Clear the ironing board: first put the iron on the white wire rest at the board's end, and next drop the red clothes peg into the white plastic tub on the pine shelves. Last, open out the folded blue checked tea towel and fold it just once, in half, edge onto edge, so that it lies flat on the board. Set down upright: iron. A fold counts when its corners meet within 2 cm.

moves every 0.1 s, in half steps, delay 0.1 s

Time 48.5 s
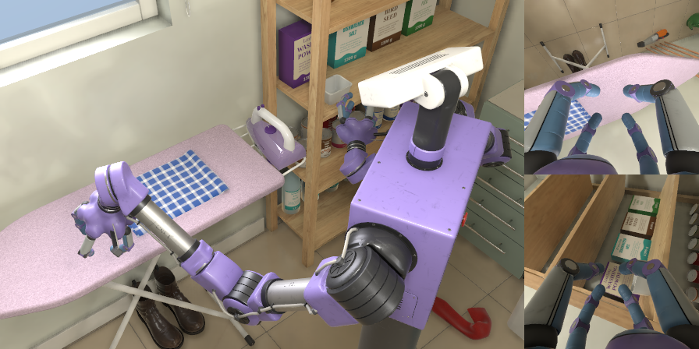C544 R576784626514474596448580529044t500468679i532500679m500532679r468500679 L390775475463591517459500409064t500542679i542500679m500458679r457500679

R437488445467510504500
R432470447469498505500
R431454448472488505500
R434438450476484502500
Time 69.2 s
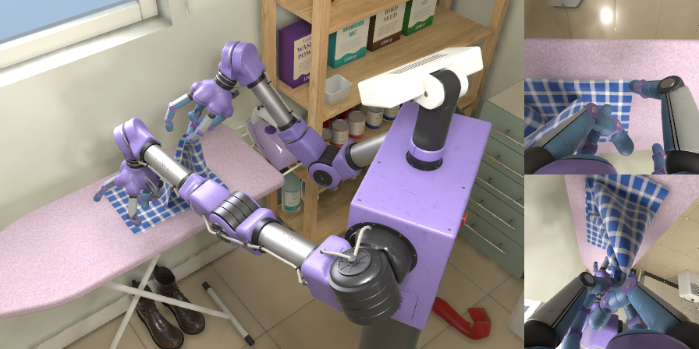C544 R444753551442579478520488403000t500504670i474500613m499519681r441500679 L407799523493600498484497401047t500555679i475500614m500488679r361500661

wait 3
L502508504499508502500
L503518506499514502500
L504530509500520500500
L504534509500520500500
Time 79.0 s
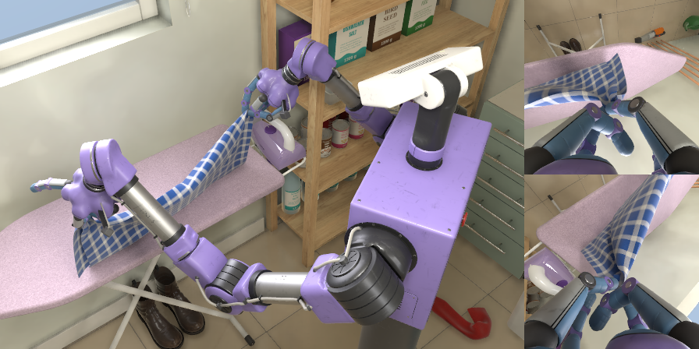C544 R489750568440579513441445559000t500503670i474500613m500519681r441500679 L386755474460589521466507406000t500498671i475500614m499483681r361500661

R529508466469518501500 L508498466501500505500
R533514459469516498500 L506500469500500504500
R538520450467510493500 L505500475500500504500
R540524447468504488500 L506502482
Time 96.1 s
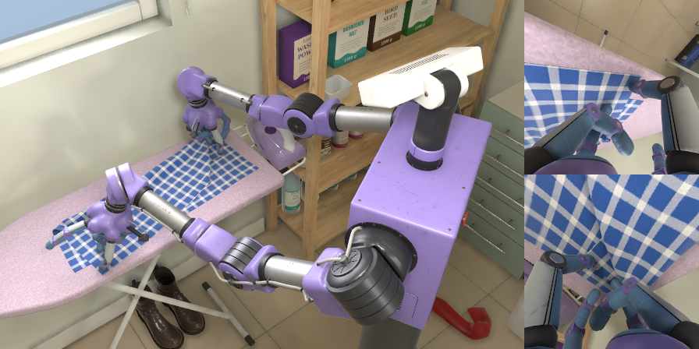C544 R451810609513599508443501582045t500447680i474500613m500512678r453500679 L379810493460591490528502404047t500554679i475500614m500488679r361500661

Rt500514501
R499506502t500514501
Rt500514500 Lt500503500
Rt500514500 Lt500504500
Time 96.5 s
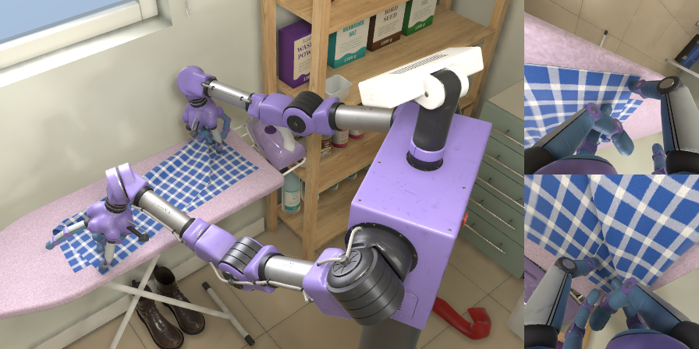C544 R451809608513599507443502582035t500457685i474500613m500512678r453500679 L379810493460591490528502404047t500554679i475500614m500488679r361500661

Rt500516498
Rt500519496 Lt500503500
Rt500519494 Lt500501500
Rt500515495 Lt500499500
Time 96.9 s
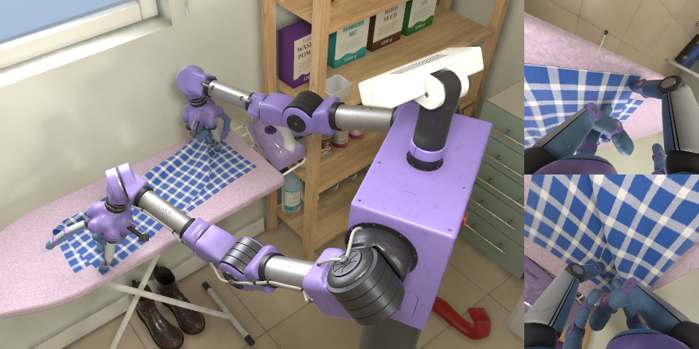C544 R451809608514599506443503582021t500471685i474500613m500512678r453500679 L379810493460591490528502404049t500556679i475500614m500488679r361500661

Rt500509497 Lt500498501
Lt500497501
Lt500496501
Lt500493500
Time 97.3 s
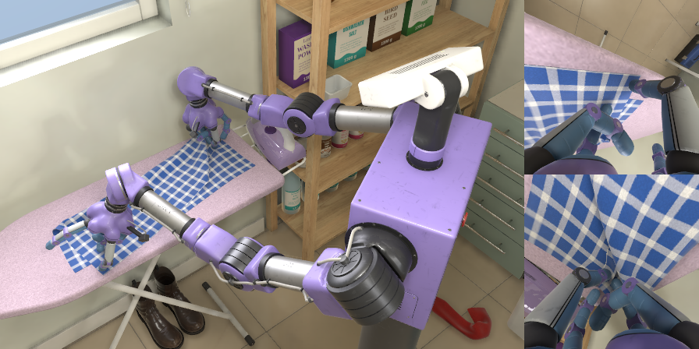C544 R451810609513599507443502582006t500486680i474500613m500512678r453500679 L379810493460591490528502404048t500555679i475500614m500488679r361500661

Lt500491504
Lt500488503
Lt500487502
Lt500486501
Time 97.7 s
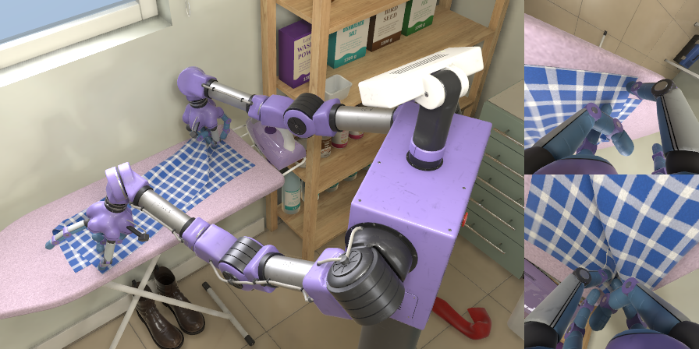C544 R451810609513599507443501582006t500486679i474500613m500512678r453500679 L379809492460591489528501404041t500549683i475500614m500488679r361500661

Lt500486501
Lt500486500
Lt500486500
Lt500483497
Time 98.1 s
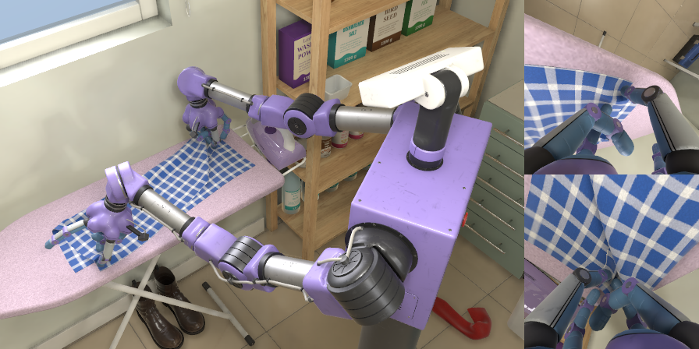C544 R451810609513599508443501582006t500486679i474500613m500512678r453500679 L379809492460591489528500404028t500535685i475500614m500488679r361500661

Lt500479494
Lt500476489
Lt500482491
Lt500488493
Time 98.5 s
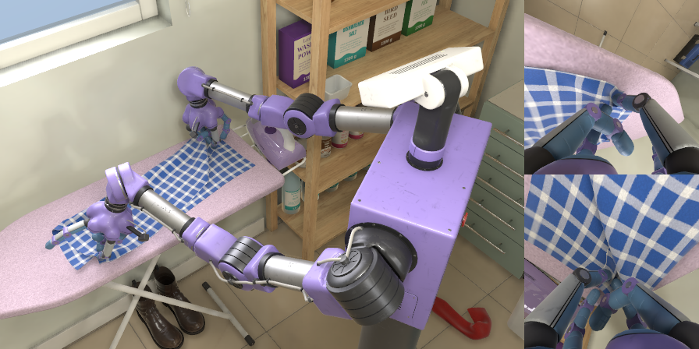C544 R451810609513599507443501582006t500486679i474500613m500512678r453500679 L379810493460591490528501404004t500512679i475500614m500488679r361500661

hold
hold
Rt500505498
Rt500491499
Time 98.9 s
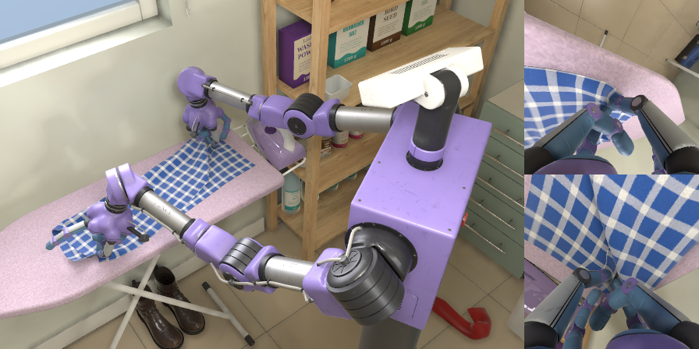C544 R451810609513599507443501582006t500486679i474500613m500512678r453500679 L379810493460591491528502404000t500507676i475500614m500487679r361500661

hold
hold
Rt500489499
Rt500489499
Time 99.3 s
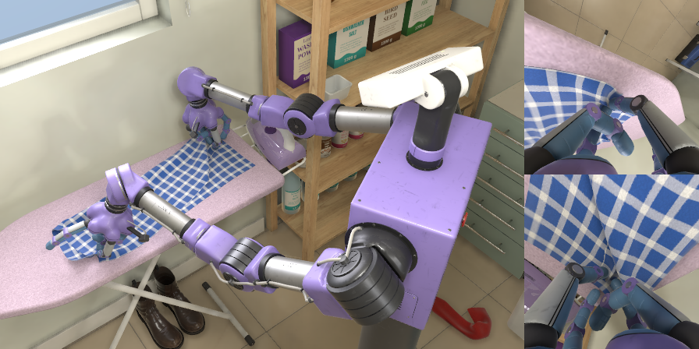C544 R451810609513599508443501582014t500478678i474500613m500511678r453500679 L379810493460591491528502404000t500507676i475500614m500487679r361500661

Rt500489499
Rt500485501
Rt500483501
Rt500482501
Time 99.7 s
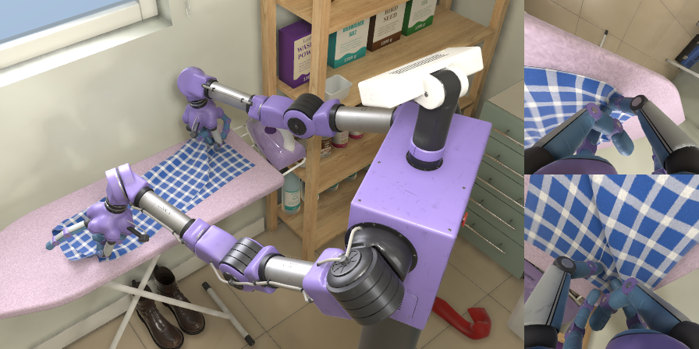C544 R451810609513599508443501582029t500462678i474500613m500511678r453500679 L379810493460591491528502404000t500507676i475500614m500487679r361500661

Rt500484501
hold
hold
hold
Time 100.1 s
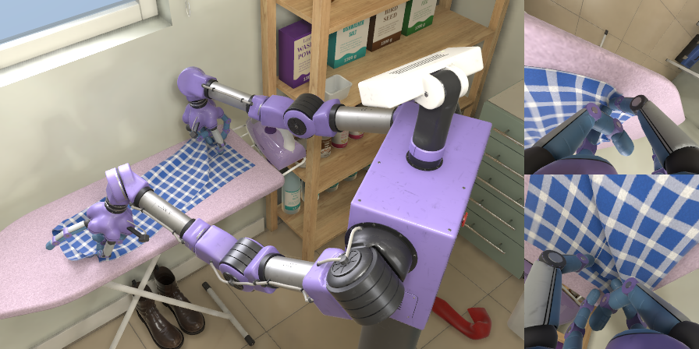C544 R451810609513599508443501582048t500444679i474500613m500511678r453500679 L379810493460591491528502404000t500507676i475500614m500487679r361500661

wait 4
R499504502498500499500
R499504502497500498500
R500504500497500498500
hold
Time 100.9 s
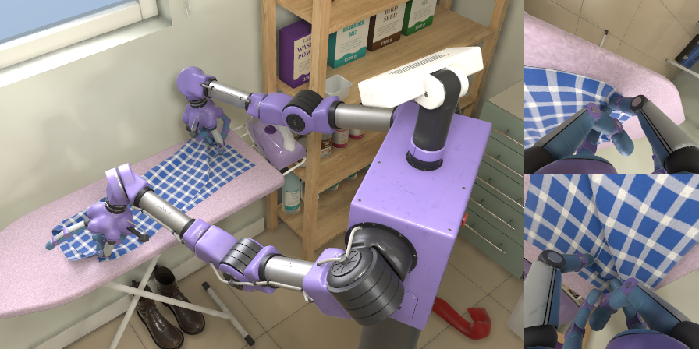C544 R451810609513599506443502582048t500443679i474500613m499511678r453500679 L379810493460591491528502404000t500507676i475500614m500487679r361500661

hold
hold
hold
R509502496
R518502492499502497500
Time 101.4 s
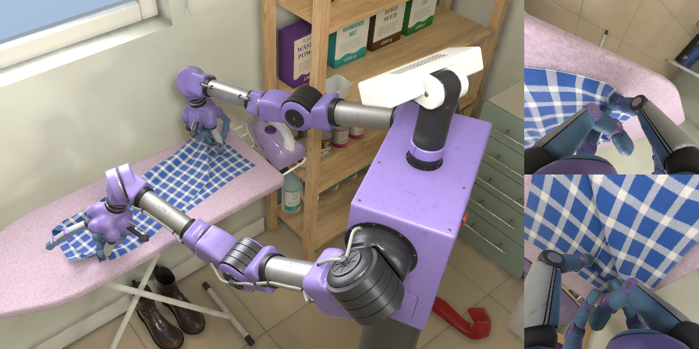C544 R451810609514599506443503582048t500443679i474500613m499511678r453500679 L379810493460591491528502404000t500507676i475500614m500487679r361500661

R524502491
R527502490499500497500
R528504488
R528504488499500497500
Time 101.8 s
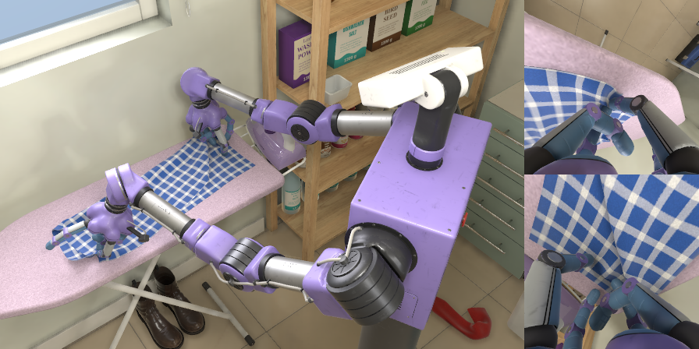C544 R455810607515599506443504582049t500443679i474500613m500512678r453500679 L379810493460591491528502404000t500507676i475500614m500487679r361500661

R528502488
R527502490500500496500
R523498492
R516492496
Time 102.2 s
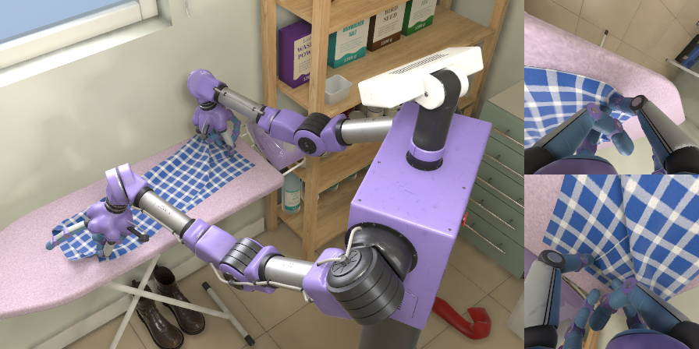C544 R461810604516599506443504582049t500443679i474500613m500512678r453500679 L379810493460591491528502404000t500507676i475500614m499487679r361500661

R507484500
R498480503
R495484504
hold
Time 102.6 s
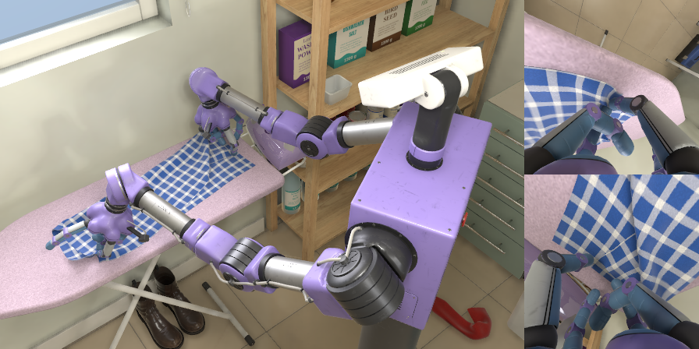C544 R462807604516598506443504582049t500443679i474500613m500512678r453500679 L379810493460591491528502404000t500507676i475500614m500487679r361500661

hold
hold
R486504508502504501500
R473508514502508504500
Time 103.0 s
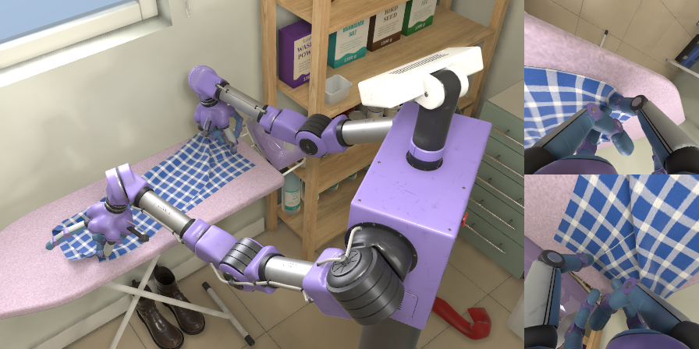C544 R462806605517598506443504582049t500443679i474500613m500512678r453500679 L379810493460591491528502404000t500506676i475500614m499487679r361500661

R471510513501506505500
R481512510502504504500
R490516506
R495516501
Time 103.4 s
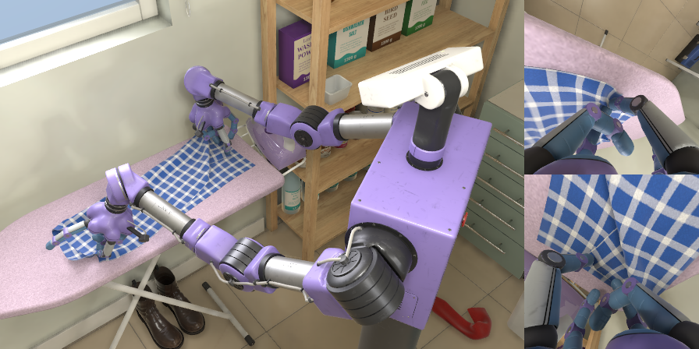C544 R457809607515599507447502585049t500443679i474500613m500512679r453500679 L379810493460591491528502404000t500506676i475500614m499487679r361500661

R499512502501500503500
hold
hold
R501504498
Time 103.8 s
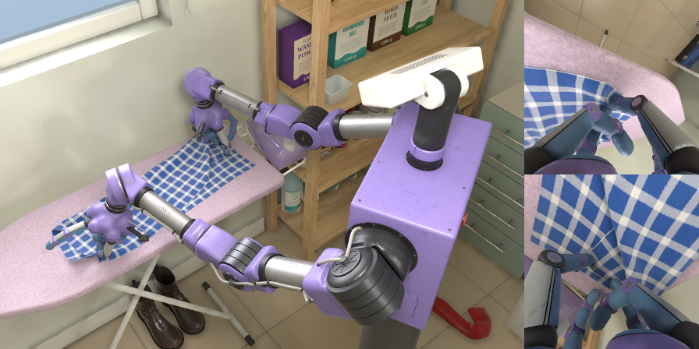C544 R456810608514599507447501585048t500443679i474500613m499511678r453500679 L379810493460591491528502404000t500506676i475500614m499487679r361500661

hold
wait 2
Rt500502500
Rt500510504
Rt500511504
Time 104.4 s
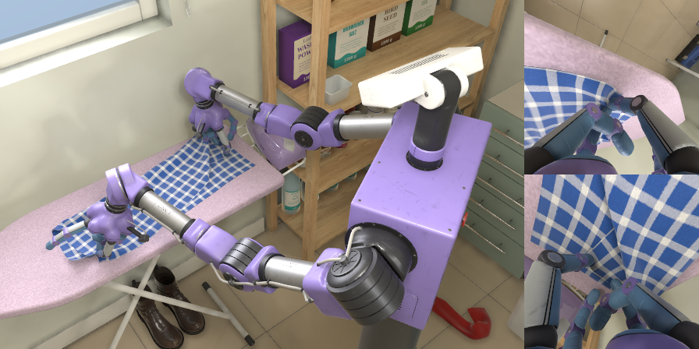C544 R457810607514599507447501585047t500444679i474500613m499511678r453500679 L379810493460591491528502404000t500506676i475500614m499487679r361500661

Rt500513502
Rt500514502
Rt500514501
Rt500514501
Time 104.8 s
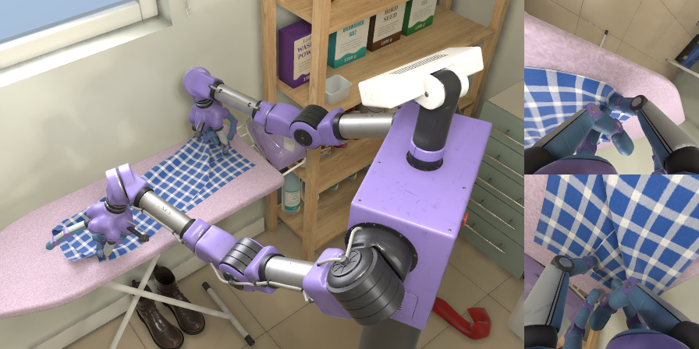C544 R457809607515599506447503585040t500452685i474500613m500512678r453500679 L379810493460591491528502404000t500506676i475500614m499487679r361500661

Rt500514500
Rt500517498
hold
hold
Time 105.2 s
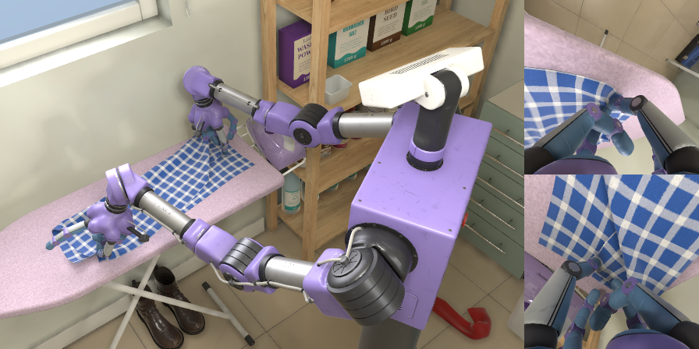C544 R457809607515599505447504585031t500461687i474500613m500512678r453500679 L379810493460591491528502404000t500506676i475500614m499486680r361500661

Rt500510498
hold
hold
Rt500496500m500507501
Rt500493497
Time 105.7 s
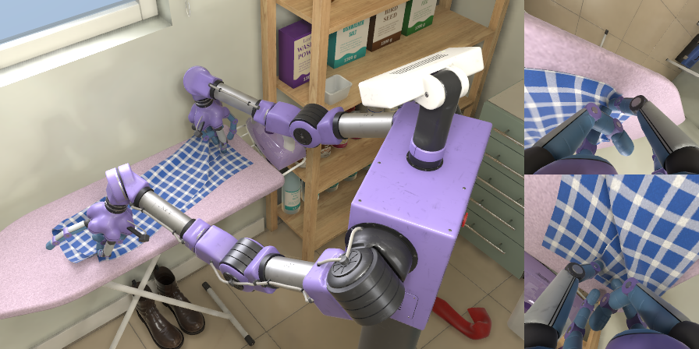C544 R457809607515599505447503585027t500465686i474500613m500512678r453500679 L379810493460591491528503404000t500505675i475500614m499486680r361500661

Rt500493497m500507501
Rt500492496m500507500
Rt500489498m500507500
Rt500485501m500507500
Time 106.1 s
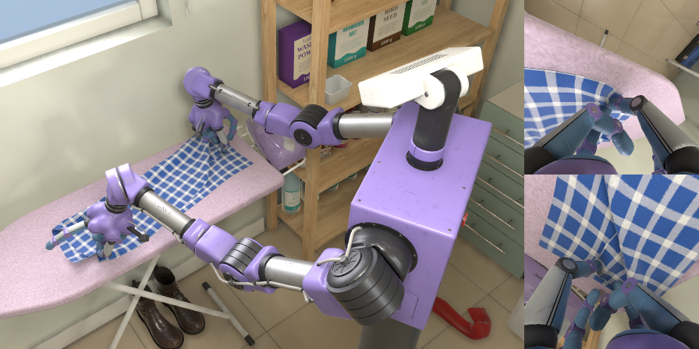C544 R457810607514599506447502585039t500460681i474500613m500519679r453500679 L379810493460591491528502404000t500505675i475500614m499486680r361500661

Rt500496501m500507500
Rt500504500m500507500
Rt500507499m500508500
Rt500507499m500509501
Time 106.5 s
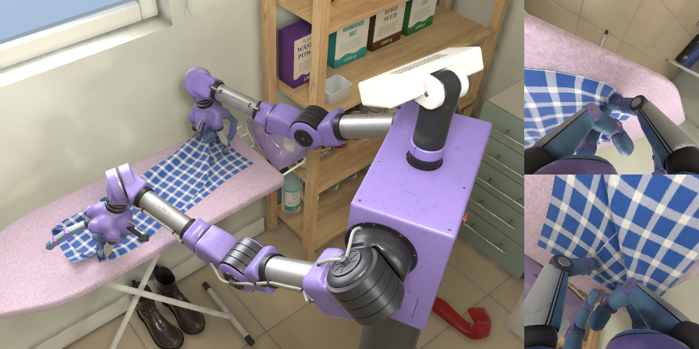C544 R457810607514599507447502585051t500455681i474500613m500526678r453500679 L379810493460591491528502404000t500505675i475500614m499486680r361500661

Rt500506499
Rt500504499
hold
Rt500502499
hold
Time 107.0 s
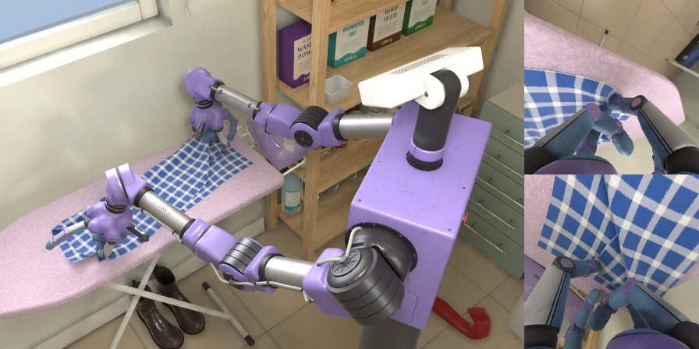C544 R457810607514599507447502585051t500461680i474500613m500532678r453500679 L379810493460591491528502404000t500505675i475500614m499486680r361500661

R503504499502500501500
R508502493505500503500
R508502493
R505502496
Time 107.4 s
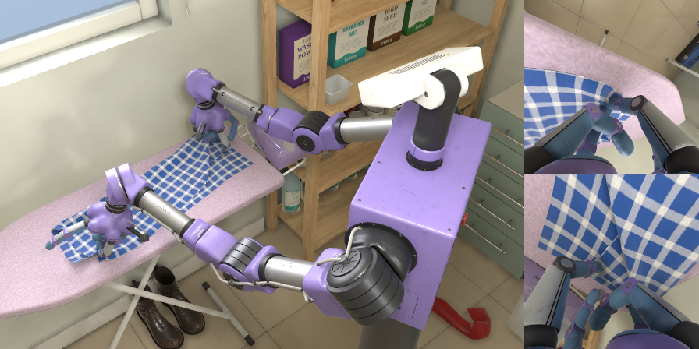C544 R457810606512599509447499585050t500463679i474500613m500534679r453500679 L379810493460591491528502404000t500505675i475500614m499486680r361500661

Rt500499500
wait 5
Rt500510502m500493500
hold
Rt500511502m500493501
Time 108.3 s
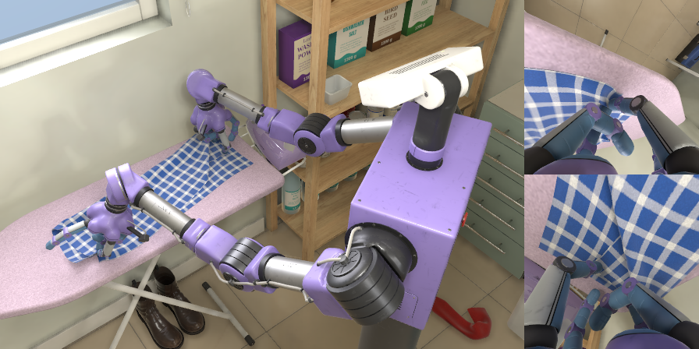C544 R458810606513599509447499585050t500464679i474500613m500534679r453500679 L379810493460591491528502404000t500505675i475500614m499486680r361500661

Rt500511500m500493500
Rt500512499m500493500
Rt500513499m500493500
Rt500514498m500493500
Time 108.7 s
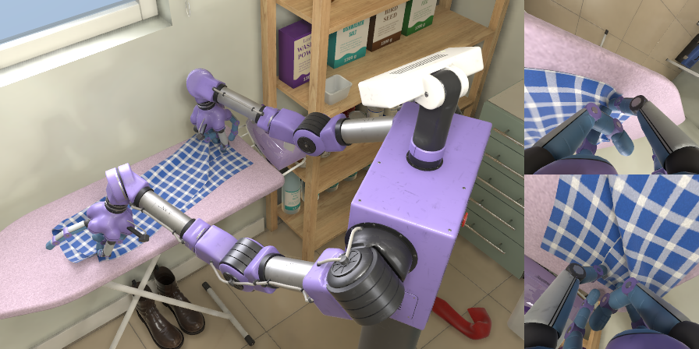C544 R458809606513599509447500585028t500477681i474500613m500525680r453500679 L379810493460591491528503404000t500505675i475500614m499486680r361500661

Rt500517494m500493499
Rt500514493m500491498
Rt500507495m500490497
Rt500502498m500490497
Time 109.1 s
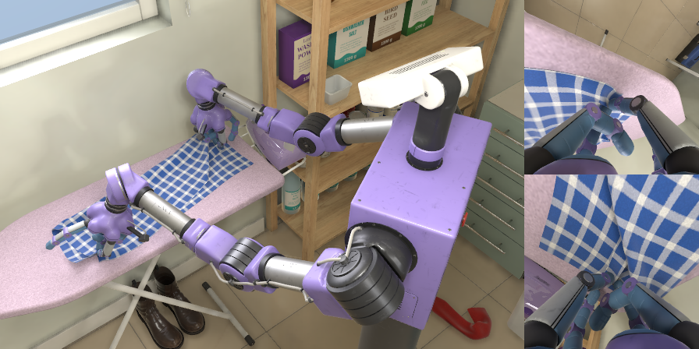C544 R458810606513599509447499585003t500495676i474500613m500518679r453500679 L379810493460591491528502404000t500505675i475500614m499486680r361500661

Rm500488495
Rm500488494
Rt500501499m500488494
hold
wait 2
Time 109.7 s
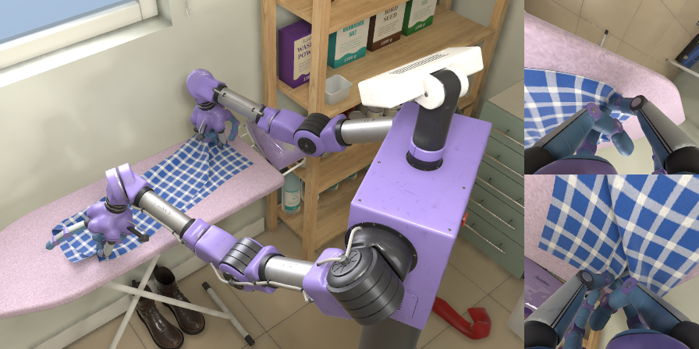C544 R458810606513599509447499585000t500494676i474500613m500513679r453500679 L379810493460591491528502404000t500505675i475500614m499486680r361500661

hold
R502492501 L497494501
R502482501 L496484500
R502474501 L494472499
R502468501 L491468499
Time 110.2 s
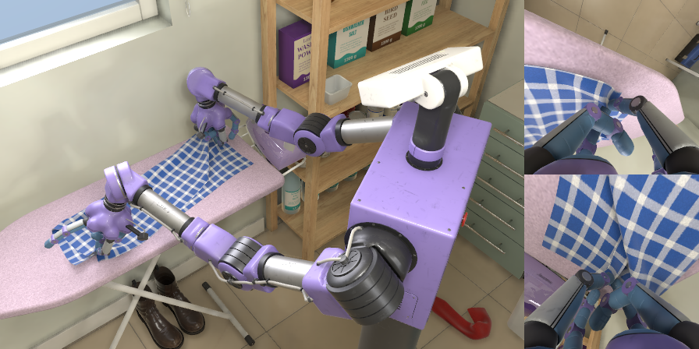C544 R458807606513599509447499585000t500493676i474500613m500512679r453500679 L378808493460591491528502404000t500504674i475500614m500485681r361500661

R502464501 L491466499
R502466501 L493468500
R502480501 L496478500
R502494501
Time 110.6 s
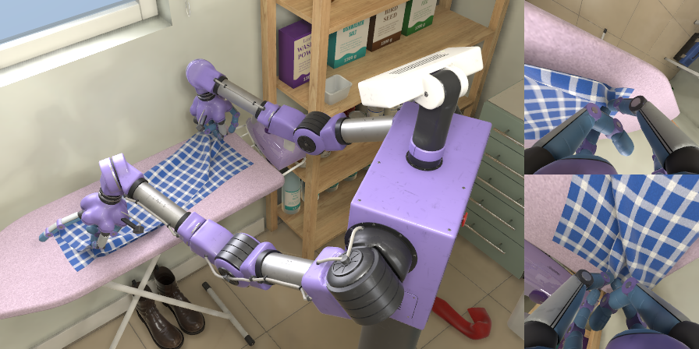C544 R458800607512599509447499585000t500493677i474500613m499511678r453500679 L377801493460591491527502404000t500503674i475500614m500485681r361500661

hold
hold
hold
hold
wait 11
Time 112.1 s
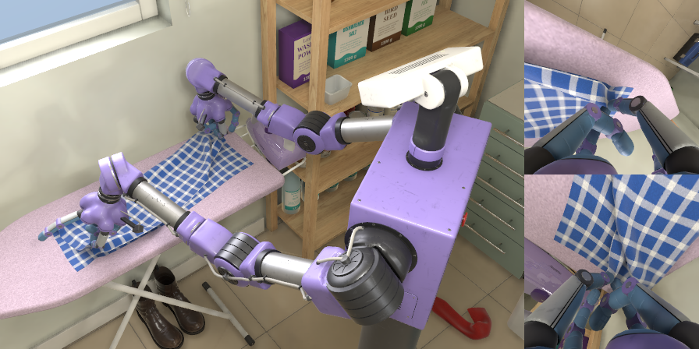C544 R459800607513599509447499585000t500492677i474500613m499512678r453500679 L377800493460591491528502404000t500503674i475500614m500485681r361500661

hold
hold
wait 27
R497486505503496499500 L488480505504508505500
R494470510506492501500 L474460508507514508500
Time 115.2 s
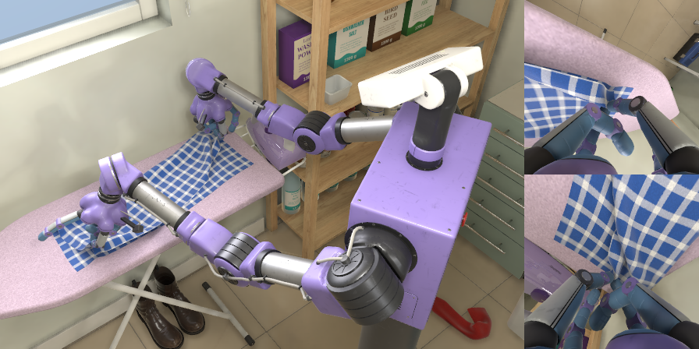C544 R459800607513599509447499585000t500492677i474500613m499511678r453500679 L377800493460591491528502404000t500502673i475500614m500484681r361500661

R492456514510490503500 L464448509510518510500
R492452518511488502500 L458442513511520513500
R492450518511488502500 L457438514513520514500
R492450518511490502500 L455440518514518515500
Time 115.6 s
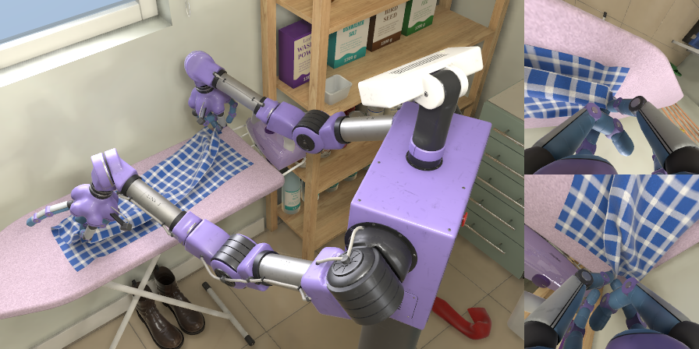C544 R457792610510598516441493580000t500492677i474500613m499511678r453500679 L369790495453588502515510402000t500502673i475500614m500484681r361500661

R492454518510492503500 L453446521515514518500
R490454517509494505500 L453450529517512519500
R492454518509496505500 L453452533518510517500
R490456517509498505500 L451454536519510518500
